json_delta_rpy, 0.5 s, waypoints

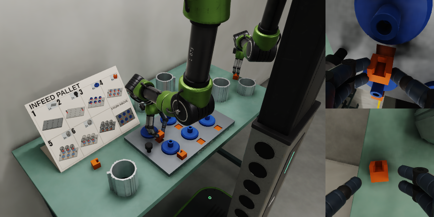R 344 -582 63, 0 -1 -100, -28 96 -1, 49, tips 0 -34 145, 12 33 147, -12 33 146. L 318 130 65, -42 20 -89, -5 -98 -19, 25, tips 0 21 145, 12 -20 146, -12 -22 146. Base. Camera -265 731 864, 53 -57 -62, -73 -68 0

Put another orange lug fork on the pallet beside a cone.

{"right": {"position": {"x": 3.6, "y": 0.9, "z": -29.2}, "rotation": {"roll": 0.7, "pitch": 0.0, "yaw": 0.0}, "index": {"index_x": 0.0, "index_y": 0.0, "index_z": -0.1}, "middle": {"middle_x": 0.0, "middle_y": 0.0, "middle_z": -0.1}}, "left": {"position": {"x": 3.2, "y": -0.7, "z": -20.6}, "rotation": {"roll": -1.0, "pitch": 1.9, "yaw": 0.0}, "grip": 0.08, "thumb": {"thumb_x": 0.0, "thumb_y": -13.0, "thumb_z": -4.0}, "index": {"index_x": 0.0, "index_y": 12.2, "index_z": -3.7}, "middle": {"middle_x": 0.0, "middle_y": 12.1, "middle_z": -3.7}}}
